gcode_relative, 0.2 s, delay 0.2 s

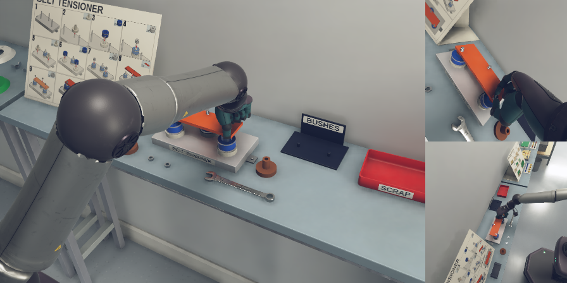R 623 -73 957, -1 0 -100, 90 43 -1, 2, tips 15 34 106, 19 58 108, 7 44 69, -9 40 61, -20 39 55. Base. Camera -100 -523 1641, 64 43 -64, 52 -85 -6

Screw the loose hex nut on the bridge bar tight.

G91 G1 X-0.3 Y0.0 Z0.1 A-0.1 B-0.1 C-14.8 S0.0
M100 (middle) 0.0 0.0 -1.0
M100 (ring) -0.4 0.4 -1.6
M100 (little) -0.2 0.0 -1.2
